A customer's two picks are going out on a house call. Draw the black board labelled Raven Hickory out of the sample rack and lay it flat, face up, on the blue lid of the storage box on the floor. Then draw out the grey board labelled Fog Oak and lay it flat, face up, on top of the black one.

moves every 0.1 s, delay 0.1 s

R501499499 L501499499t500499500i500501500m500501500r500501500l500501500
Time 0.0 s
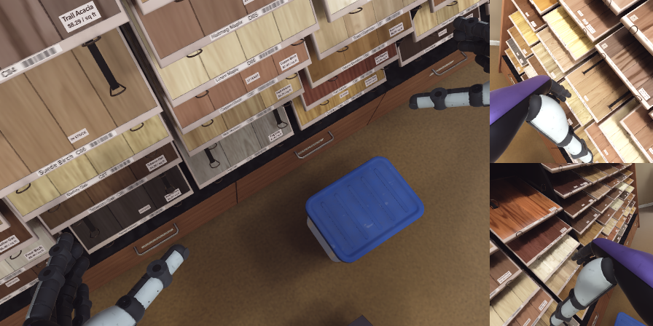C569 R598681368427549547555502584168t526482716i537682718m507683719r478684713l451681680e738703308 L456669275525536590593465488168t526518716i537318718m507317719r478316713l451319680e404697134

L501499499500501501500t500498500r500503500l500502501
L500500500499502504500t500490503i500506502m500506500r500506500l500503502
L499503502498504508500t500496501i500503501m500501500
L499505504496507512500t500497501m500501500r500501500l500498499
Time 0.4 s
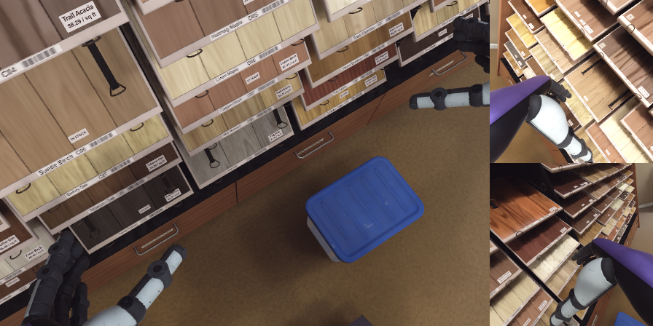C569 R598680368426549547555503584168t526482716i537682718m507683719r478684713l451681680e738703308 L456670276526540588594471485164t526512718i537322720m507321719r478322713l451322682e403696133

L498506506495509517500t500498500i500502500m500505500r500504500l500501501
L497507508494511521500t500498500m500505500l500503502
L497510509493513523500i500502498m500505500r500505500l500507503e497492493
L498512510493514524500t500498500m500505500r500505500l500503501e497492493
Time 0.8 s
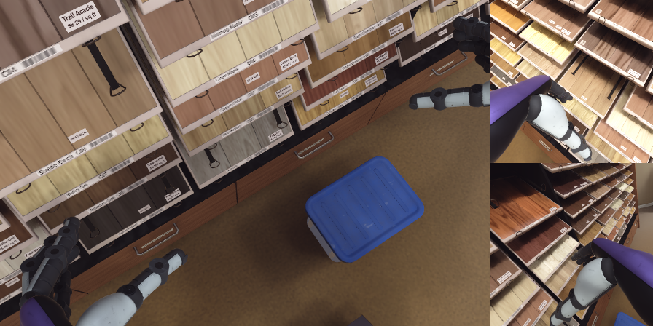C569 R598681368427549547555502583168t526482716i537682718m507683719r478684713l451681680e738703308 L455675280526557578595498470157t526511718i536330722m507325719r478326713l451327684e402691130

L498513510493514524500t500493500i500503498m500505500r500505500l500503502e498494496
L498513509493513524500t500503500i500501499m500505500r500505500l499499500e499496500
L499514509494513524500t500508499i500504500m500505500r500505500l500502501e500497502
L500515508493514524500i500504500m500505500r500505500l500501501e500497503
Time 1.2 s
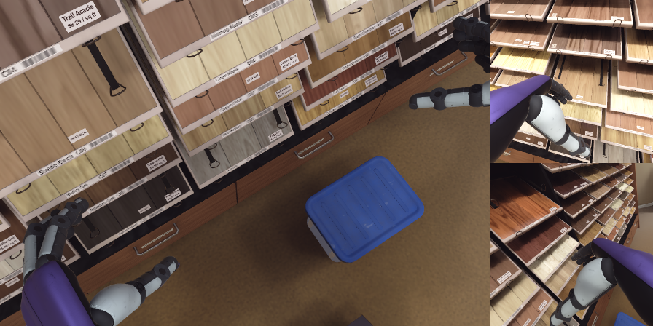C569 R598680368427549547555502583168t526482716i537682718m507683719r478684713l451681680e738703308 L453683284517574565580528447153t526512718i536333720m507332719r478333713l451331686e401687128

L501517507493514524500i500504500m500505500r500506500l500503501e500497504
L501517508494514524500i500504500m500505500r500505500l500504502e500497504
L502518508494514524500i500504500m500505500r500505500l500504502
L503518507494514523500i500504500m500505500r500504500l500502501
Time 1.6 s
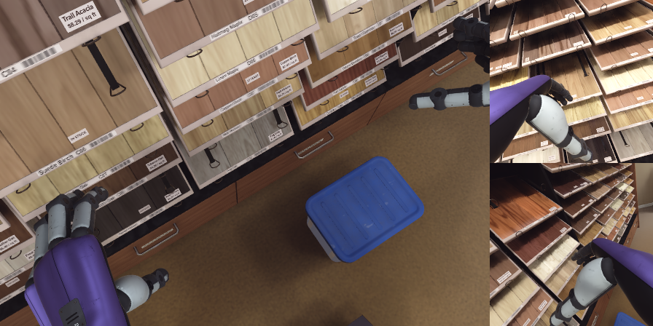C569 R598680368427549547555502583168t526482716i537682718m507683719r478684713l451681680e738703308 L452692287499585552551545427150t527515717i536339720m507339719r478340713l452337689e400683129

L502519507493514523500i500504500m500505500r500505500l500504502
L502520507493514524500i500505500m500505500r500505500l500503501
L502522506493515524500m500505500r500505500l500504501e501497508
L503523505493515523500i500505500m500505500r500505500l500503501e501497508
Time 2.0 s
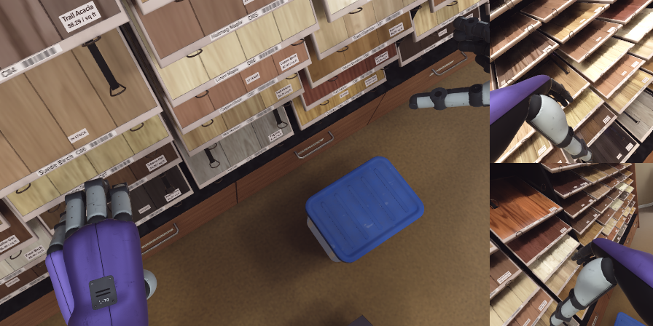C569 R598681368427549547555502583168t526482716i537682718m507683719r478684713l451681680e738703308 L451702290477587543514547413144t527515717i536345720m507345719r478346712l453345692e400680132

L502523504493515523500i500504500m500505500r500505500l499502500e501498508
L502525504493515523500i500505500m500505500r500505500l499500499e501499509
L501526505493515523500i500504500m500505500r500505500l499499499e501499509
L501526505492515523500i500504500m500505500r500505500l499495498
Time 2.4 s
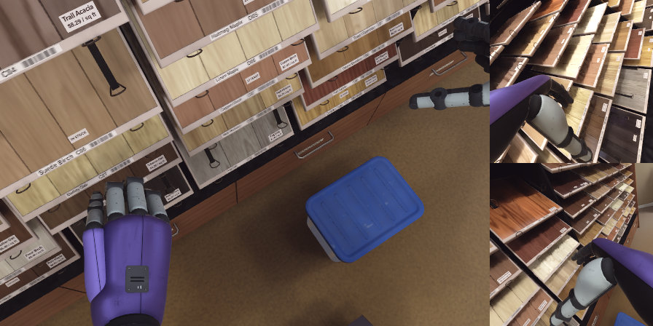C569 R598681368427549547555503583168t526482716i537682718m507683719r478684713l451681680e738703308 L450713293455579541477534409138t527515717i536351720m507352719r478352712l453354694e400677135

L500526504492515523500i500504500m500505500l499494497
L500527503492515523500i501505500l499489497
L500528503491515523500t500493502i500501500m500501500l498489497
L499528503491515522500t500483504i500505500m500503500e502494513
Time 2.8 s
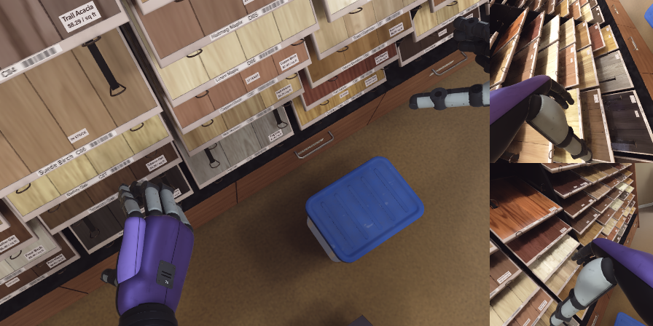C569 R598681368427549547555502583168t526482716i537682718m507683719r478684713l451681680e738703308 L448725295437564543449507414131t527513718i537355720m507356719r478356712l453347692e401675140

L497528502491515522500t500491500i500501500m499500500l499501499
L496528501491515523500t500494498l499501499
L495529500490515523500t500498498m500499500
L494527501490515522500t499492499l499495498
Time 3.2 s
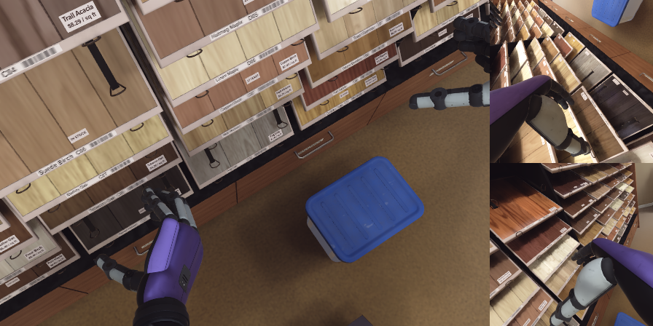C569 R598681368427549547555502583168t526482716i537682718m507683719r478684713l451681680e738703308 L446736297427544552434473430118t527501718i537357720m507357719r478356712l453353694e402673144

L494526501490514522500t499488500e503492515
L493527499490514522500t500488500l499491498e505490518
L492526499490514522500t500487500l498489497
L491526499490514522500t500493500i500504500m500502500
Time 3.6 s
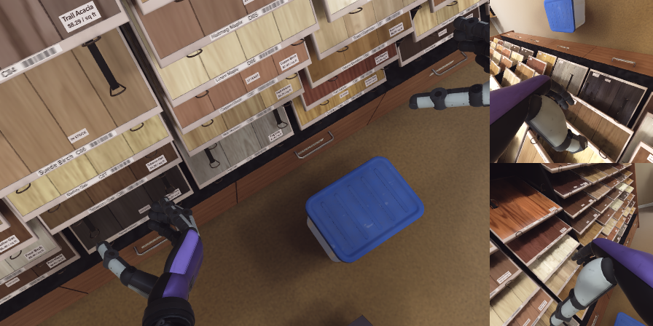C569 R598681368427549547555502583168t526482716i537682718m507683719r478684713l451681680e738703308 L442747298427525563437440451103t526486718i537357720m507357719r478356712l453348692e403669149

L491525499489514523500t501484499i500510499m500505499l499496499
L491526499489513523500t500498500i500501500m500499500l500504499
L491524500490513522500t500501500i500495500l500506500
L489523499489513522500l499501499e507490520
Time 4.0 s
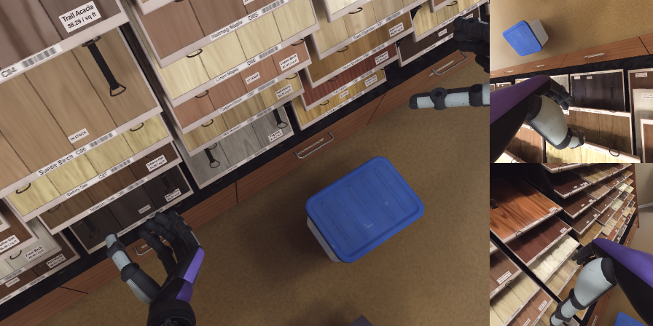C569 R598681368427549547555502583168t526482716i537682718m507683719r478684713l451681680e738703308 L438758300436508576458413474094t527478718i537359719m507357719r478356712l452350691e405667155

L488521499489513522500l500502500e509487523
L489519500490513522500l500502500
L490517500490511519500e507499517
L492515499491508515500e505508512
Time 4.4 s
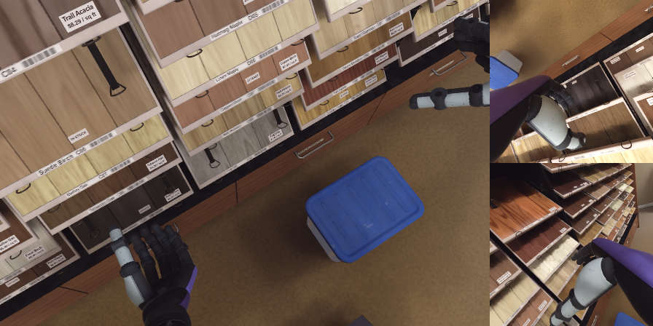C569 R598681368427549547555503583168t526482716i537682718m507683719r478684713l451681680e738703308 L434766301452500588488401493097t526480718i537357719m507356719r478356713l452352691e407664161

L494510499494505511500e503513507
L497506499496503507500e502512505
L499503499498501503500e502508505
L500501498499500500500
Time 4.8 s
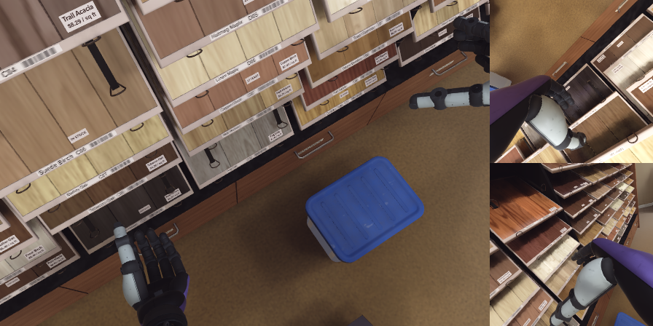C569 R598681368427549547555503583168t526482716i537682718m507683719r478684713l451681680e738703308 L433770301458499591501400500097t527480718i537357719m507356719r478356712l452352691e407668161

hold
R501499498
hold
hold
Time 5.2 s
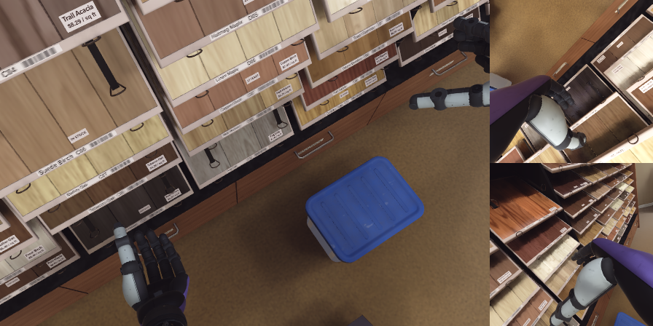C569 R598681368427549547555503583168t526482716i537682718m507683719r478684713l451681680e738703308 L433770301458500591500400500097t527480718i537357719m507356719r478356713l452352691e407667161

hold
hold
L501499498
hold
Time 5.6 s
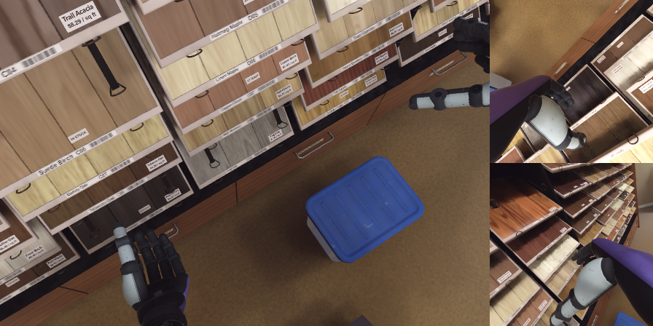C569 R598681368426549547555503584168t526482716i537682718m507683719r478684713l451681680e738703308 L433770301458500591500400500097t527480718i537357719m507356719r478356712l452352691e407667161

hold
hold
hold
R501502499e489515503 L500502499e501510503
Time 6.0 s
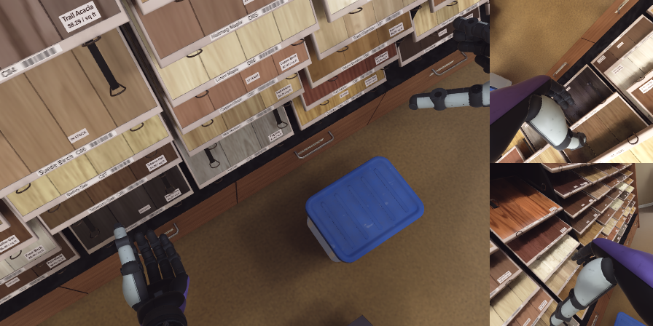C569 R598681368426549547555503584168t526482716i537682718m507683719r478684713l451681680e738703308 L433770301458500591500400500097t527480718i537357719m507356719r478356713l452352691e407667160

R501506499e484527503 L500506499e500519500
R500511499e481535503 L500512499e499526499
R500514500e480539503 L500514500e499530500
R501519499e480543503 L501517499e499535500
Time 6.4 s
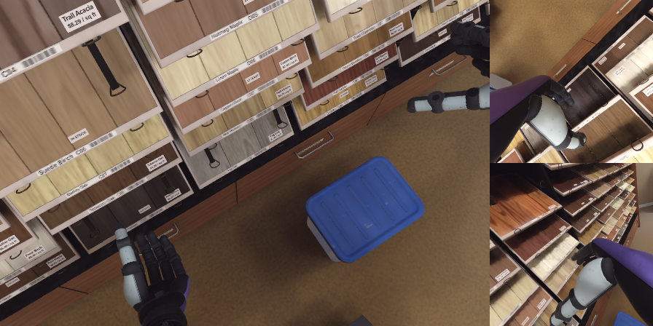C569 R598685368427549546555503584168t526482716i537682718m507683719r478684713l451681680e734714308 L432775301458501591500400501097t527480718i537357719m507356719r478356713l452352691e406676158

R500522499e480546502 L501522498e498538500
R500525500e480548500 L500525499e499541500
R500526500e481547499 L500526499e499541501
R501525499e482543500 L501525499e499538502
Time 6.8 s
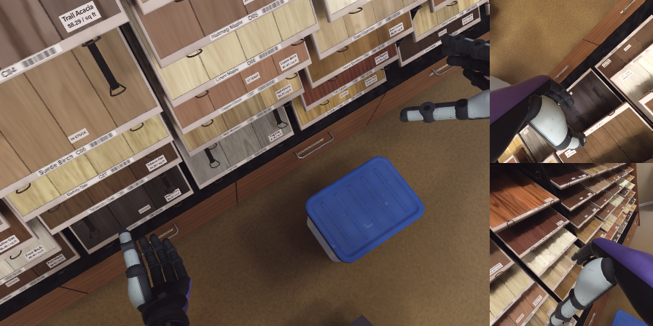C569 R598697368426549546554503584168t526482716i537682718m507683719r478684713l451681680e729732307 L432786301458501591500400501097t527480718i537357719m507356719r478356713l452352691e404692156

R501522499e482539503 L502521499e499535502
R500520499e482538503 L501520499500500500500e499534502
R500521499e482538503 L500521499e499533502
R501521500e483537503 L500522499e499534502
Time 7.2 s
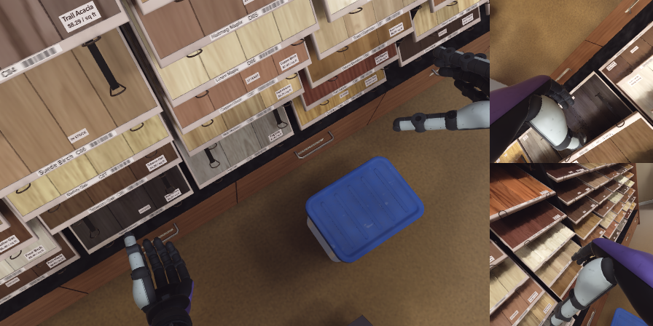C569 R598707368426549547555503584168t526482716i537682718m507683719r478684713l451681680e725748308 L432796301458501591499400501097t527480718i537357719m507356719r478356713l452352691e403705155

R500521500500500500500e483536503 L501522499e499534503
R500521499e483536502 L501522499e499535503
R501521499e484536501 L501521500e500534503
R501520499e485534502 L501520499e499532503
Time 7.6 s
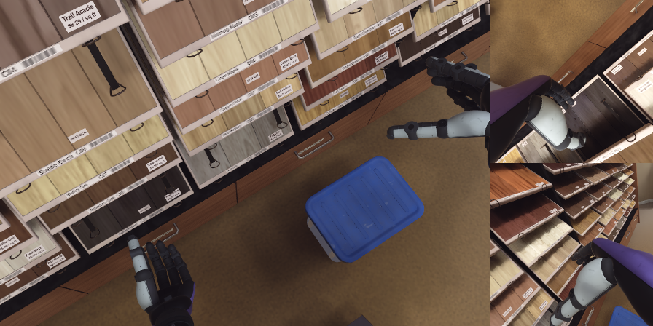C569 R598717368426550546554503584168t526482716i537682718m507683719r478684713l451681680e720763308 L433807301458502591499400501097t527480718i537357719m507356719r478356713l452352691e402719154

R500520499e485534502 L501520499e499533503
R500523499e486534501 L500521499e499533502
R499527501499501500500e488533501 L500522499e499534502
R499530502498501499500e492531500 L500521500e499534502
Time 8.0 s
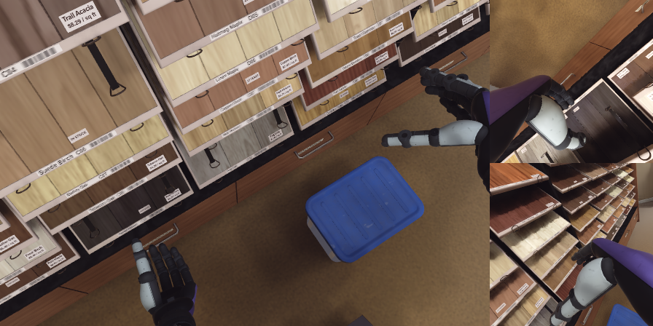C569 R598728368427550546555503583168t526482716i537682718m507683719r478684713l451681680e716777309 L433817300458502591499400501097t527480718i537357719m507356719r478356713l452352691e400732153

R499530502e495528499 L501518500e500531503
R499531502498500499500e497528499 L501518499e499530503
R499530502498500499500e496526500 L501517499e499530503
R499530502498500499500e497526500 L500518500e499530503
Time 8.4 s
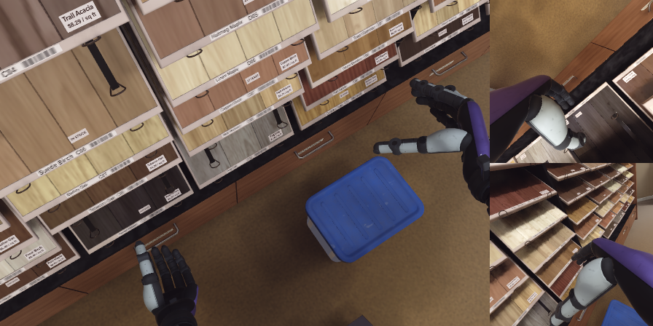C569 R597742369428553545555505583168t526482716i537682718m507683719r478684713l451681680e715788308 L433825300458502591499400501097t527480718i537357719m507356719r478356713l452352691e399744153

R499533502498500499500e497527499 L500518499e499532502
R499535502498500498500e497528499 L500519499e499534502
R498534502498500498500e496527500 L500519499e499533502
R499533502498500499500e496526500 L501517500e500533502
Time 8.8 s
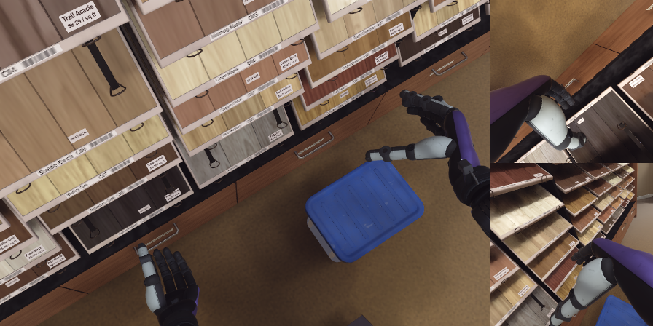C569 R596758370429556543555506583168t526482716i537682718m507683719r478684713l451681680e716799308 L432834300458502591499400501097t527480718i537357719m507356719r478356713l452352691e398757152

R499535502497500499500e497527499 L501518500e500535501
R499534502497500499500e497527500 L500517500e500535501
R499528501498500499500e495524503 L500513500e499533501
R500521500e494520505 L500509500e500530500
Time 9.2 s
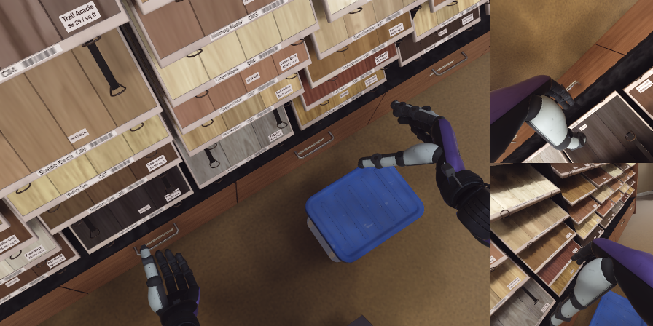C569 R596773371430558541555508583168t526482716i537682718m507683719r478684713l451681680e716810308 L433841300458502591499400502097t527480718i537357719m507356719r478356712l452352691e397770151

R500513500499500499500e495513504 L500504500502500501500e501524500
Le503516500
R501500499 L501498500
hold
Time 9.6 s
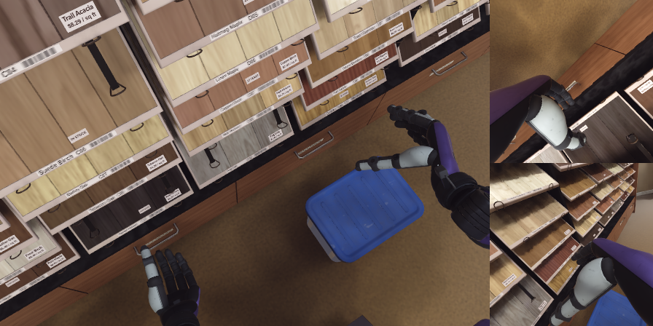C569 R596776371430559540555508583168t526482716i537682718m507683719r478684713l451681680e715813309 L432842301458500591500400500097t527480718i537357719m507356719r478356713l452352691e397776149

hold
hold
L498500504
L495502509
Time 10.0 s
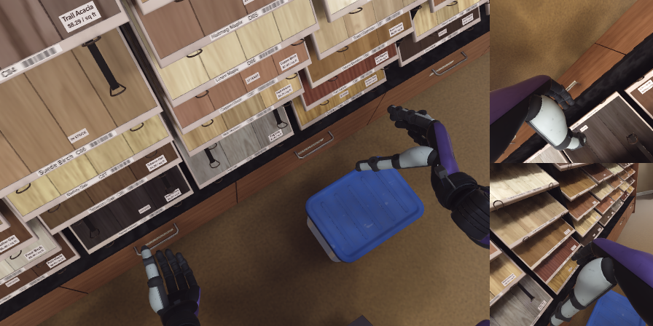C569 R596776371430559540555508583168t526482716i537682718m507683719r478684713l451681680e715813309 L432842301458500591500400500097t527480718i537357719m507356719r478356713l452352691e397776150

L491503518501499500500
L489504525
L487506529501499501500
L485507529
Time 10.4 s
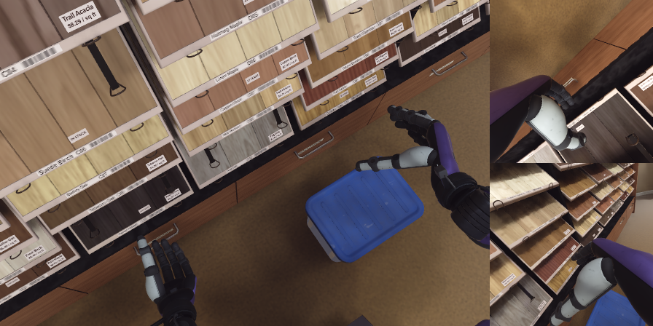C569 R596777372430559540555508583168t526482716i537682718m507683719r478684713l451681680e715813309 L427844312456497590501400498097t527480718i537357719m507356719r478356713l452352691e399778156

L484507529500500500500
L483504529500499500500
L487500527501499500500
L489495523502499501500
